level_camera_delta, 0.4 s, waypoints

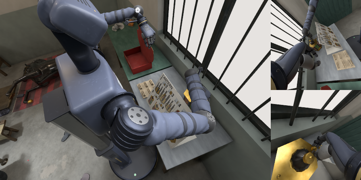R 335 779 460, 0 100 0, 76 0 -65, 14, tips 14 32 124, 24 61 125, 6 60 125, -10 42 56, -22 42 51. L 15 546 790, 4 100 -6, -52 7 85, 7, tips 16 -31 125, 16 -62 126, 7 -44 74, -10 -40 66, -21 -39 60. Base. Camera 1733, -11 79 60, 99 14 0

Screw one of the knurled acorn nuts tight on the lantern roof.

R501499500500464500509t500495500i500505500m500505500r500500500l500500500 L500500500500500500499t500501500i501499500m500500499r500500500l501500499 B500500500
